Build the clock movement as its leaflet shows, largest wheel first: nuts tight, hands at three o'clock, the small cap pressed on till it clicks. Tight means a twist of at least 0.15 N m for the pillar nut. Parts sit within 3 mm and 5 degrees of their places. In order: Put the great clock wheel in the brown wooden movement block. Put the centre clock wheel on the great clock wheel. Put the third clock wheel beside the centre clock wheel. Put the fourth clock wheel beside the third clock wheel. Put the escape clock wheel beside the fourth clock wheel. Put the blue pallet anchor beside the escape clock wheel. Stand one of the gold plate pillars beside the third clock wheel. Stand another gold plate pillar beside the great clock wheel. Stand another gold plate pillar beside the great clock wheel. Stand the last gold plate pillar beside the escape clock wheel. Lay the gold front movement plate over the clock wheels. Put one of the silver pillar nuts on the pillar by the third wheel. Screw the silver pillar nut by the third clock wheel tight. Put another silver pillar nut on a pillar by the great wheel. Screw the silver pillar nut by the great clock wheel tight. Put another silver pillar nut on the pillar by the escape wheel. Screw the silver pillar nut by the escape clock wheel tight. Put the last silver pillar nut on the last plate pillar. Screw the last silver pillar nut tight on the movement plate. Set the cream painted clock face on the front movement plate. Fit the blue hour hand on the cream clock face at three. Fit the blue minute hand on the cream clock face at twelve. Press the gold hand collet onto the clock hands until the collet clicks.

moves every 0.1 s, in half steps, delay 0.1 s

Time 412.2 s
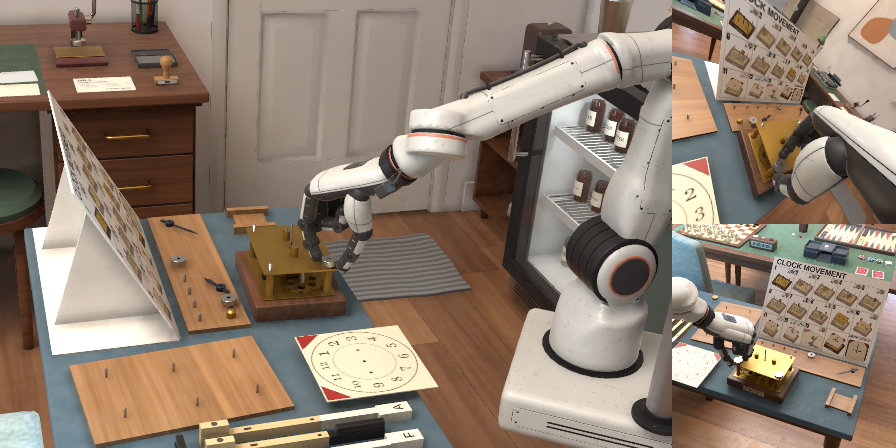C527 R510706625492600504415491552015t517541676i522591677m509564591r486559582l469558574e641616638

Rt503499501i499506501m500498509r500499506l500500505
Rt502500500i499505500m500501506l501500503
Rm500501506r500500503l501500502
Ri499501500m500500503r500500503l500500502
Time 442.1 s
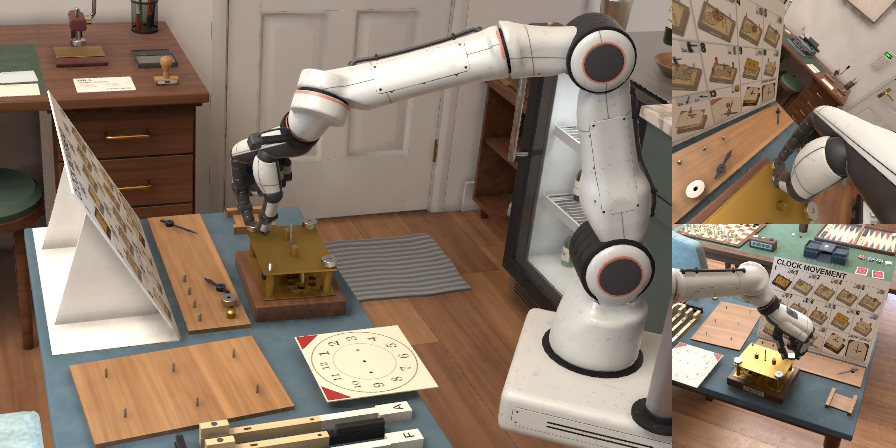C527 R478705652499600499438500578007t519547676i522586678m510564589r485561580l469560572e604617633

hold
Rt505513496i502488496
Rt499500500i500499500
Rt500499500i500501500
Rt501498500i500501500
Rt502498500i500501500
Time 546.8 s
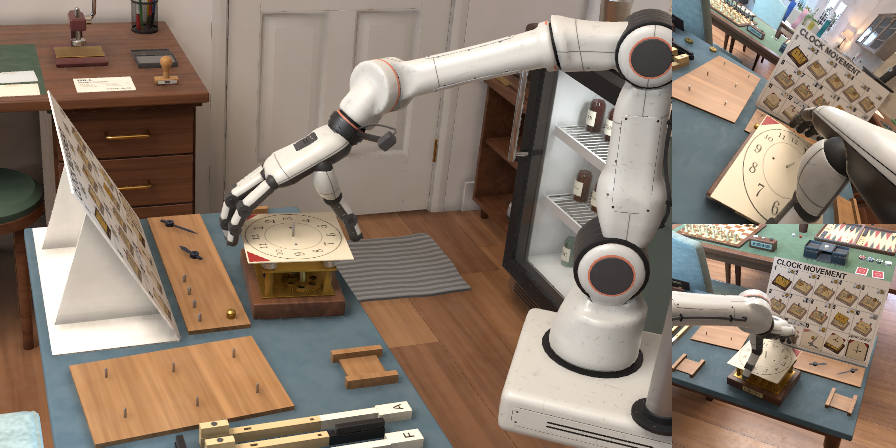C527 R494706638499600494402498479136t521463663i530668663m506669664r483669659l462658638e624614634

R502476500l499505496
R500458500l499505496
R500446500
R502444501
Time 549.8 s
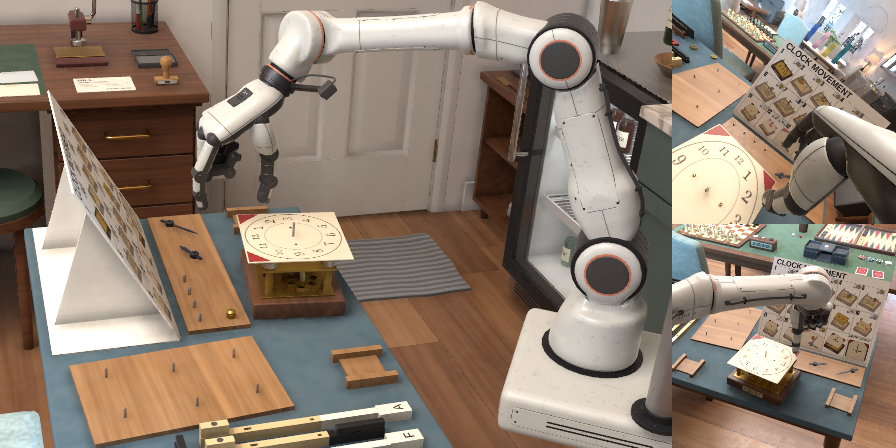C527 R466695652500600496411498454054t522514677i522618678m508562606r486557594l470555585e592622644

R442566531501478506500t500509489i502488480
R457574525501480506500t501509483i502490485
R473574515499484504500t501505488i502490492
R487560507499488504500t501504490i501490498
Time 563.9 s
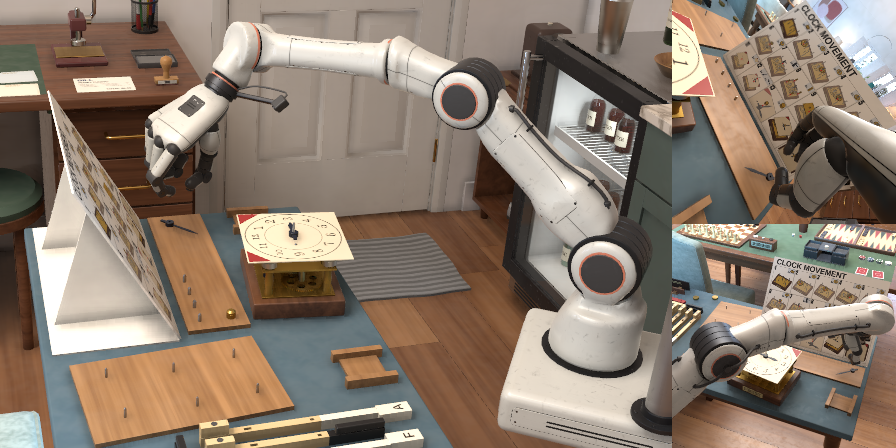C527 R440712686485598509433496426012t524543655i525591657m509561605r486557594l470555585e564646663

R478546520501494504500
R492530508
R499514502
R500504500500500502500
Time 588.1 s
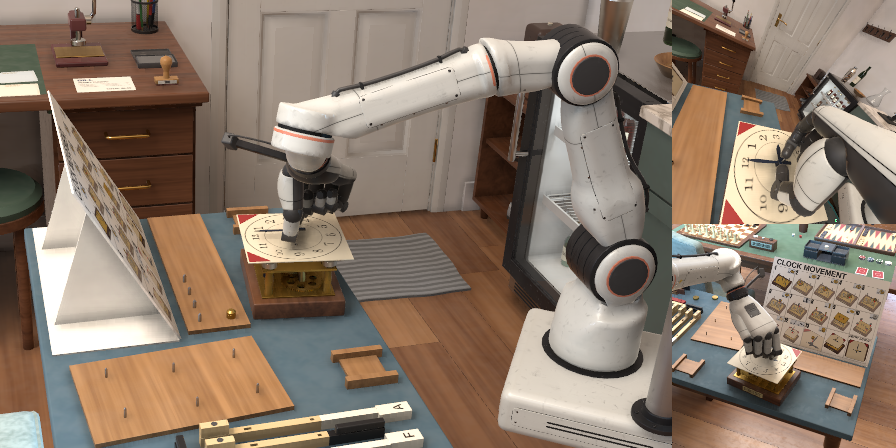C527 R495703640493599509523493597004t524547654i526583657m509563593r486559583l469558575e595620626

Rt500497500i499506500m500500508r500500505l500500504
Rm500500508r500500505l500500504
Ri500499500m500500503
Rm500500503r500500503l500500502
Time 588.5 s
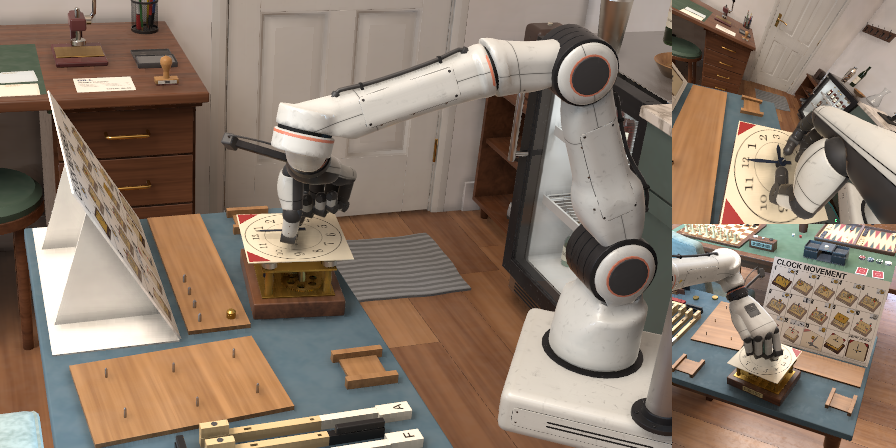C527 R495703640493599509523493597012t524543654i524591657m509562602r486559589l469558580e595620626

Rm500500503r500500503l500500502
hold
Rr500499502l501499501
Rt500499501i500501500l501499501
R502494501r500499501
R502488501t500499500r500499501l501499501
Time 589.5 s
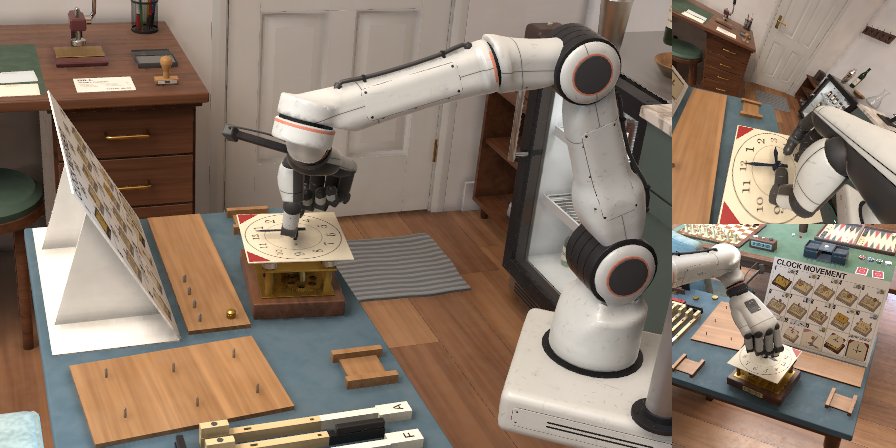C527 R495699640493599509521493598012t524543654i525591657m509562605r486557594l470556584e596620626

R492470508499464502500l500500501
R491470506500462502500
R489472505500462502500
R489474505500462500500
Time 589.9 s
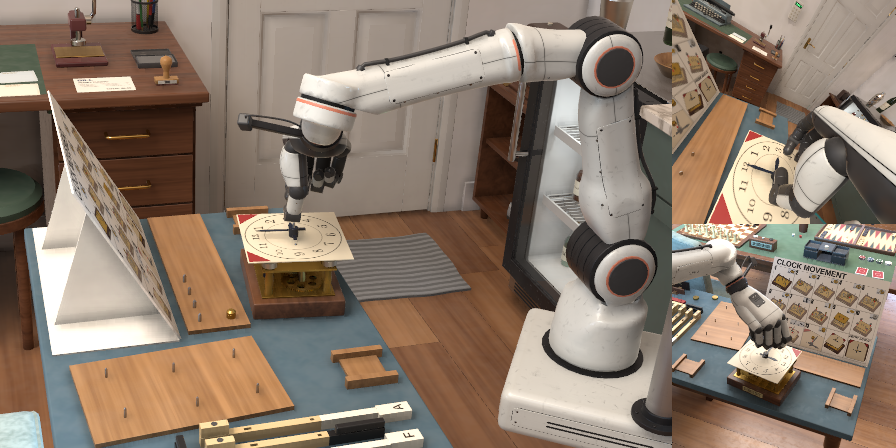C527 R492693641490599506493493600013t524543654i525591657m509562605r486557594l470555585e604617629

R488474503500460502500
R487476499499462502500
R487476497499462502500
R485478498499462502500
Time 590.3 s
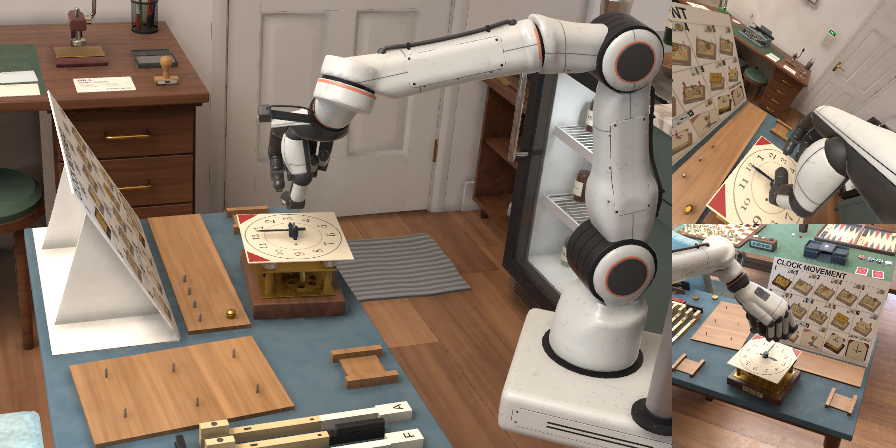C527 R489688641489599503465493594013t524543654i525591657m509562605r486557594l470555585e612615631

R484480496499460502500
R486484493499462502500
R486484493499462502500
R484484492499462502500
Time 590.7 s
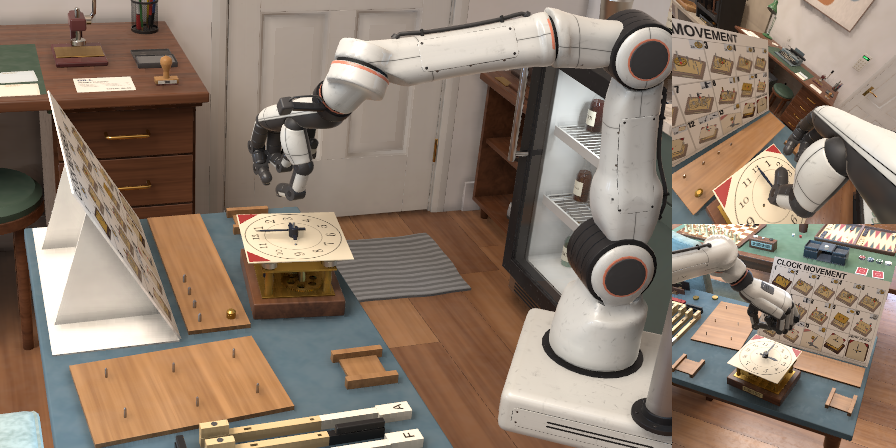C527 R485685639489599499440494579013t524543654i525591657m509562605r486557594l470555585e618615633

R483486490499462502500
R485490489499462502500
R485492489499462502500
R484494487499462502500
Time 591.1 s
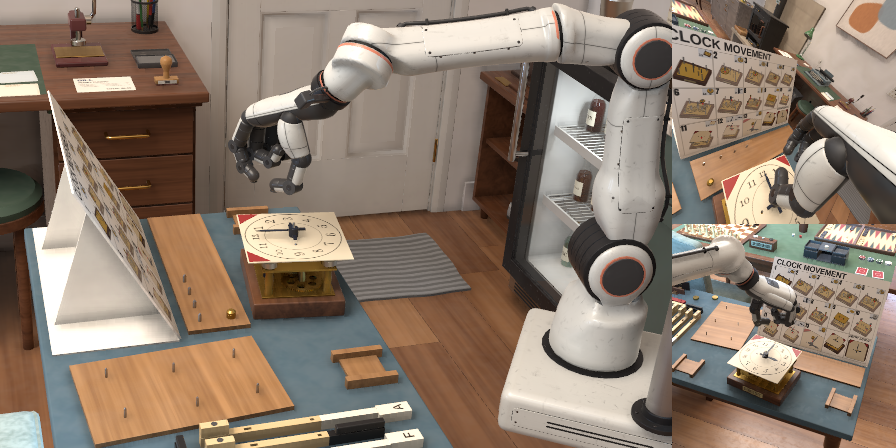C527 R482682637490599497421494562013t524543654i525591657m509562605r486557594l470555585e621614633

R484496485499462502500
R486496485498462500500
R486498487498462500500
R486500485497462503500
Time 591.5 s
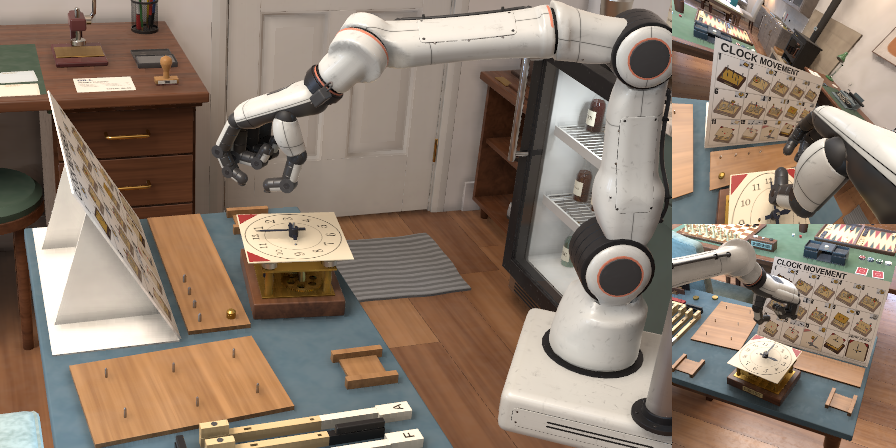C527 R478682633492599494406494533013t524543654i525591657m509562605r486557594l470555585e620615634

R488504484497462503500
R488504484496462501500
R488506484498462500500
R488508486498462500500
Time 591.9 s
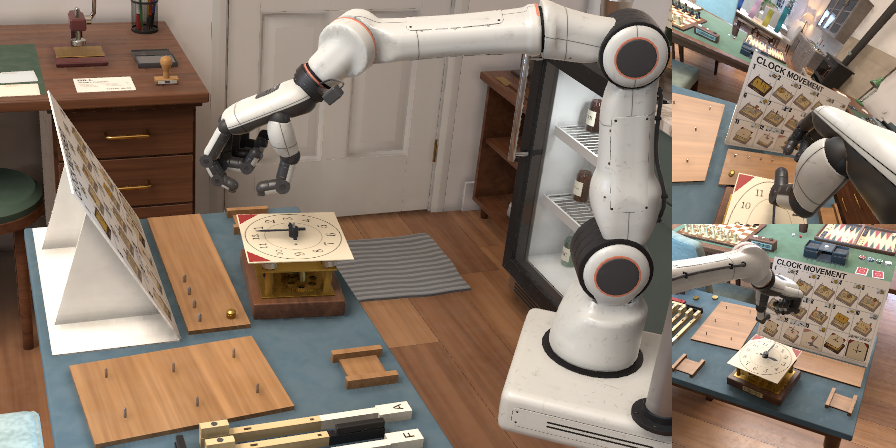C527 R475683629494599491400494504013t524543654i525591657m509562605r486557594l470555585e616615634

R490508486496462501500
R492510485496462501500
R492512484496462501500
R492512484498462499500
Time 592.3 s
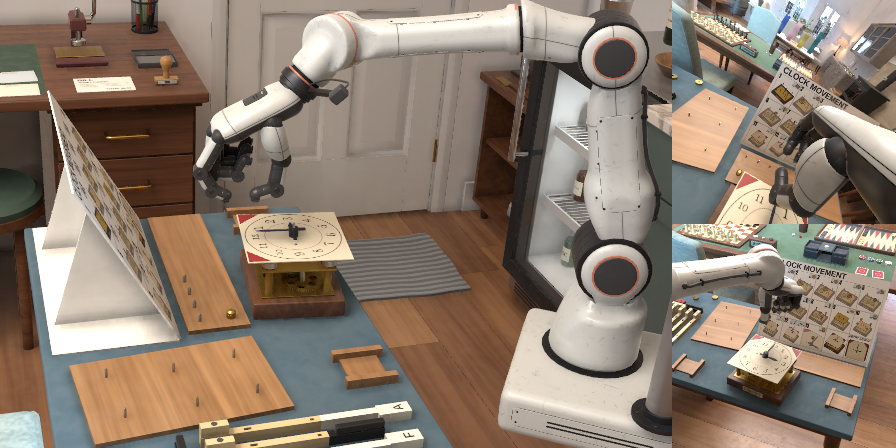C527 R473685626497599490403494475013t524543654i525591657m509562605r486557594l470555585e610616635

R492514485498462499500
R494516485498460500500
R497516486496462501500
R497516488498462499500
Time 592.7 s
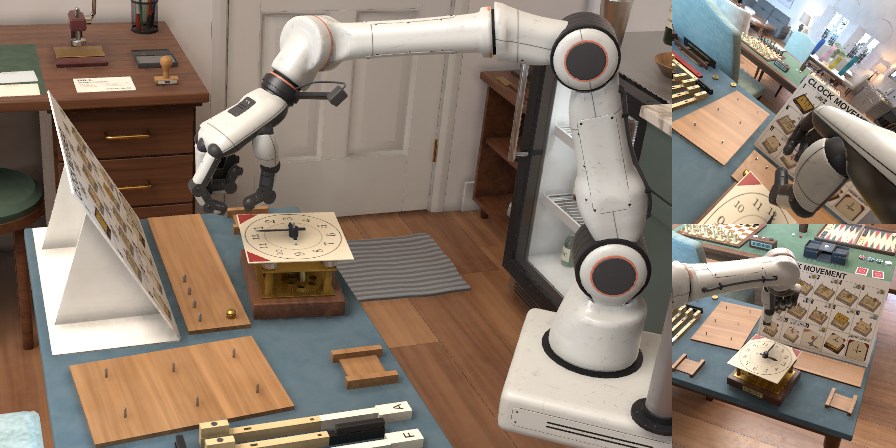C527 R471688623499599490413494451013t524543654i525591657m509562605r486557594l470555585e600618637

R497516488498462499500
R497516486498462499500
R497518488498462499500
R497520488498462499500
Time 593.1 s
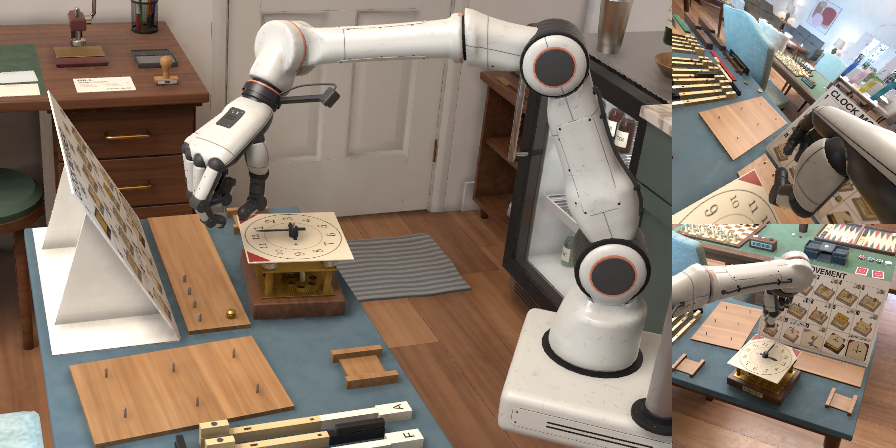C527 R470692620503599490433494426013t524543654i525591657m509562605r486557594l470555585e590622639

R499520488498464499500
R501518487500462498500
R501520489500462498500
R501522489500462498500
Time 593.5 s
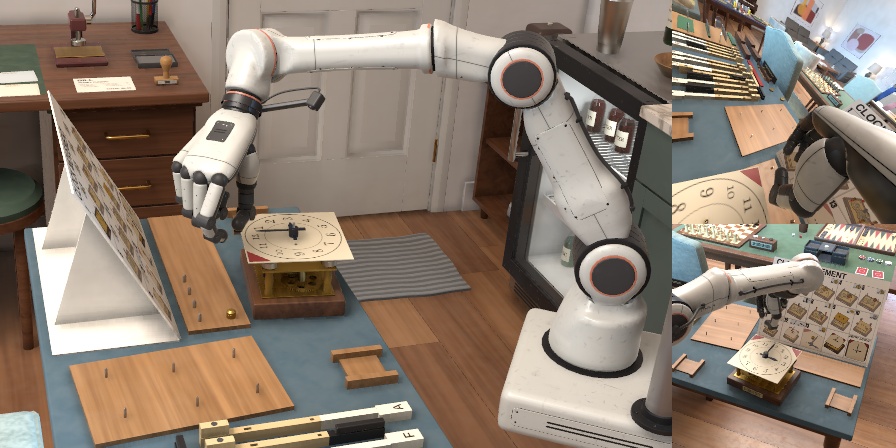C527 R470697617506599491457495410013t524543654i525591657m509562605r486557594l470555585e579628641

R501522489500462498500
R502520491500466498500
R503512495500480498500
R502502500500492498500
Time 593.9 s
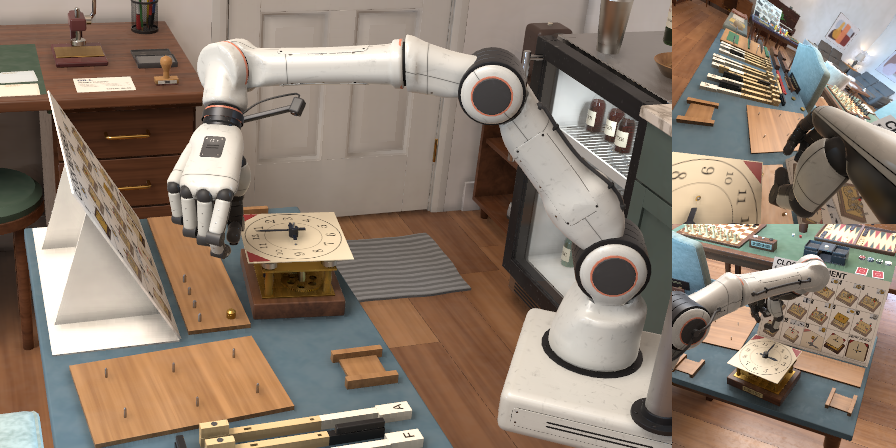C527 R470701615509599493482495402013t524543654i525591657m509562605r486557594l470555585e569635641

hold
hold
R503510497500484500500
R504520493500468500500
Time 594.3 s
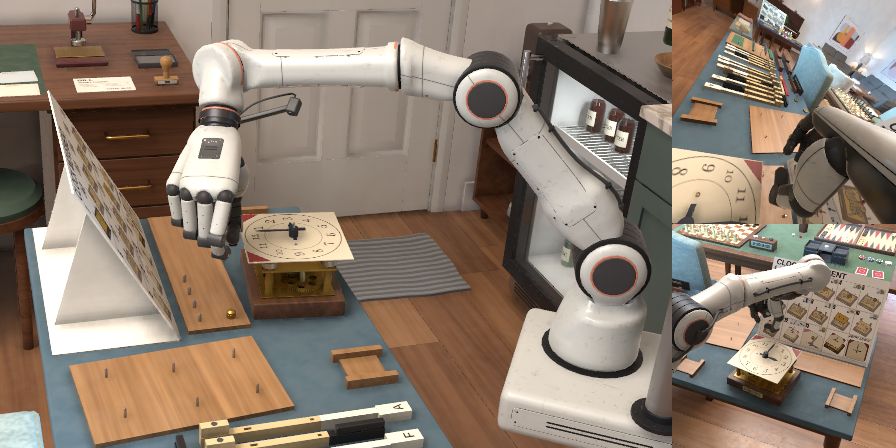C527 R470702615509599493485495401013t524543654i525591657m509562605r486557594l470555585e567637641

R503526489500462498500
R504526491500462498500
R506526492500462500500
R508526492500462500500
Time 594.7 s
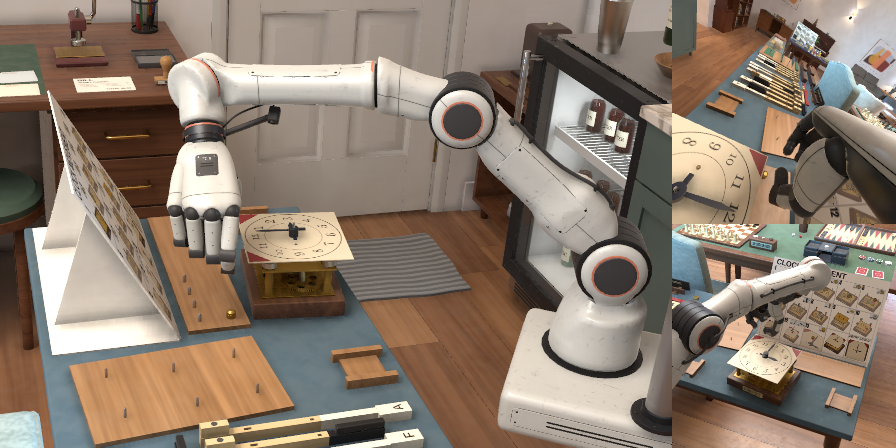C527 R470707613511599496513494401013t524543654i525591657m509562605r486557594l470555585e558645640

R508528492501462498500
R506528492501466498500
R507522494501472498500
R507514496500480498500
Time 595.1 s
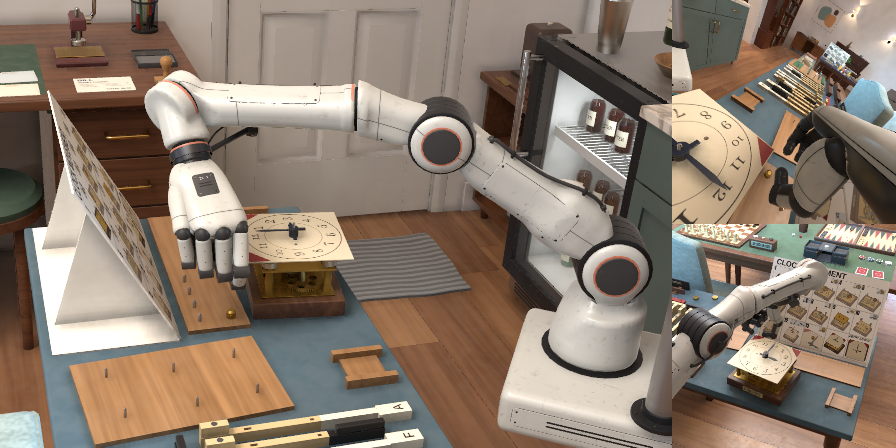C527 R471713611511599499539495408013t524543654i525591657m509562605r486557594l470555585e551655637

R506508499500490498500
hold
hold
hold
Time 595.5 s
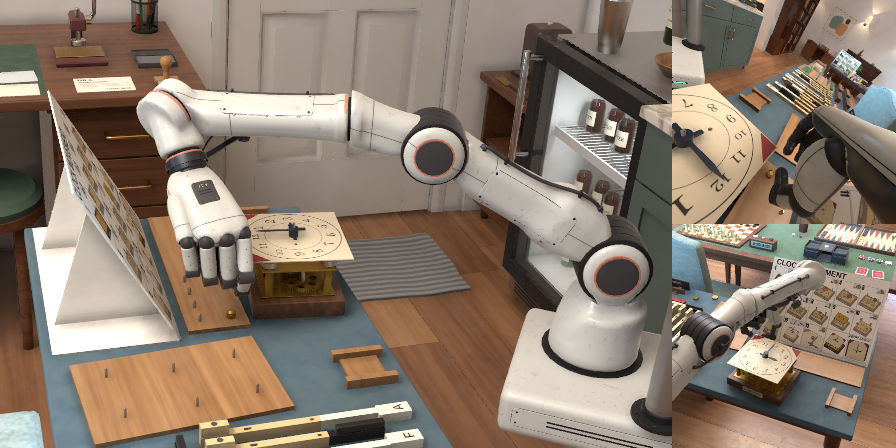C527 R472715611512599500545494411013t524543654i525591657m509562605r486557594l470555585e548659636

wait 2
R503498503
hold
R505498503
hold
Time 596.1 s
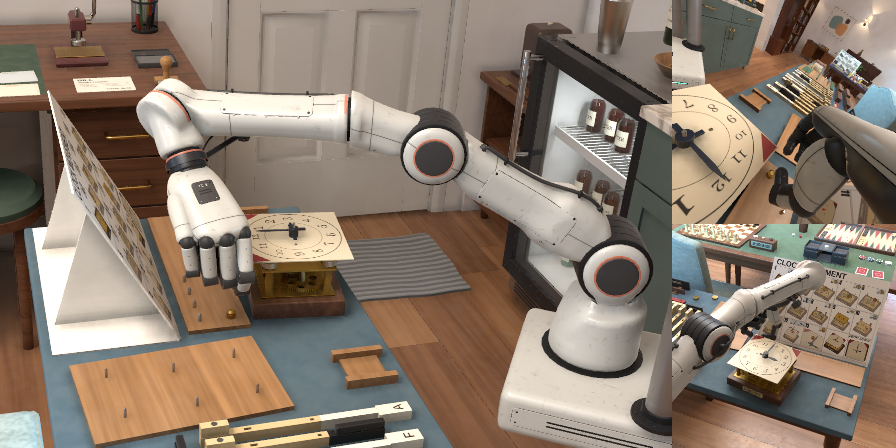C527 R472715611512599500545494411013t524543654i525591657m509562605r486557594l470555585e548660636

hold
R500506502
R501516504
R501524504
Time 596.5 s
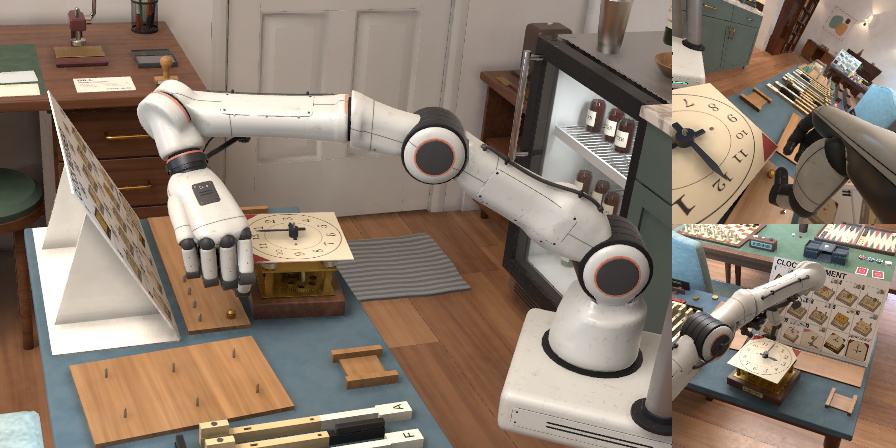C527 R472716611512599500545494411013t524543654i525591657m509562605r486557594l470555585e548659636

R501526504
R503530503
R502530501
R502528501
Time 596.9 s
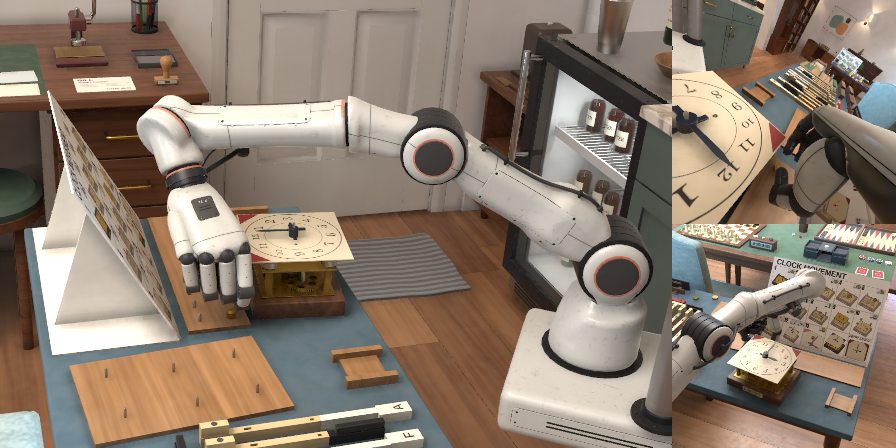C527 R472722612512599500545494411013t524543654i525591657m509562605r486557594l470555585e548660637

R502528501
R502524501
R502516501
R502508501
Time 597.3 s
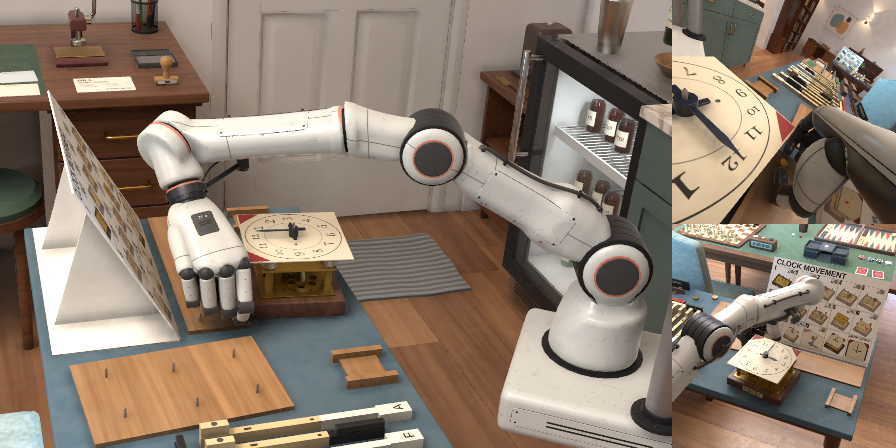C527 R472729612512599500545494411013t524543654i525591657m509562605r486557594l470555585e548660637

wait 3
R502500501
hold
Rt500499501
hold
hold
Rt500504501i500495500
hold
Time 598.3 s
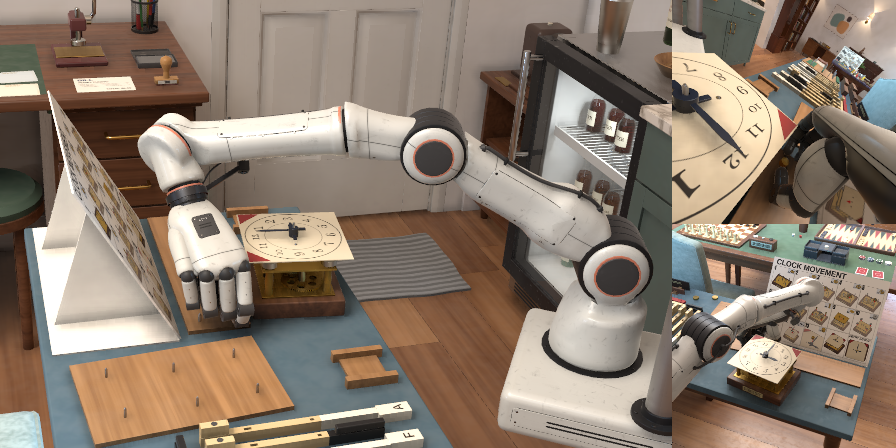C527 R472730612512599500545495411012t524543654i525591657m509562605r486557594l470555585e548660637

Ri501495500
R502502500t500503500i501494500
Ri501494500
Rt500502500i501494500
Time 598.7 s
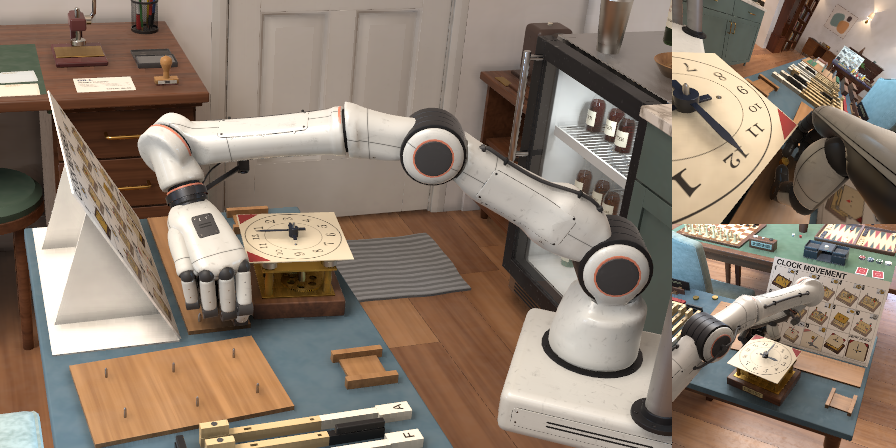C527 R472730612512599500545495411004t525547654i526584657m509562605r486557594l470555585e548660637

Rt500503500i501494499
Rt500500499i500498499
Rt500503498i500496497m500500497r500500497l501500497
Rt501507497i501493495m500499495r500500496l501501496
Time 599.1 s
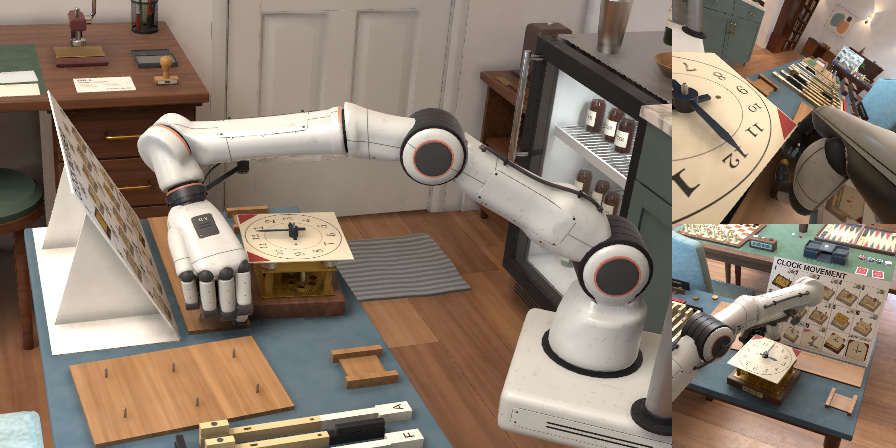C527 R472730612512599500545495411002t525548654i526580657m509562605r486557594l470555585e548660637

Rt501508497r500500496
Rt501509498i502492497m500500495r500500496l501501496
Rm500500495r500500496
Ri501492497r500500496l501501497
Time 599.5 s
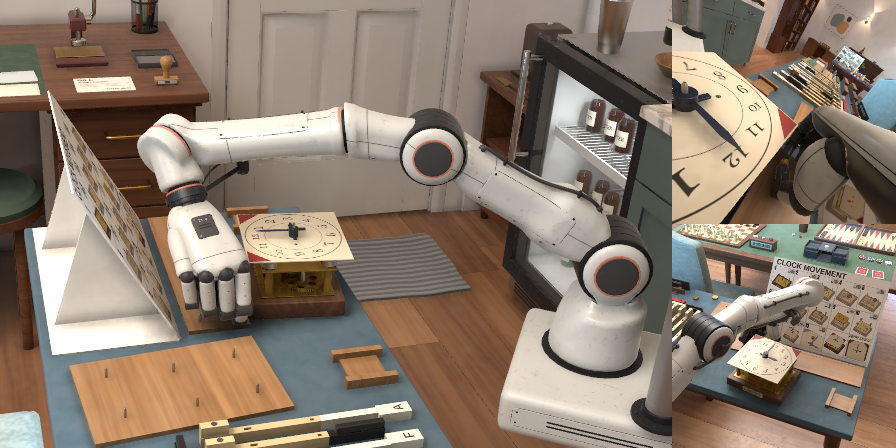C527 R472730612512599500545494411000t525549653i526580656m509562599r486557589l470557580e548660637

Rm500500496r500501496l500501497
R502498501m500500496r500501496l500501497
R502496501
R502494501m500501496r499501496l500501497
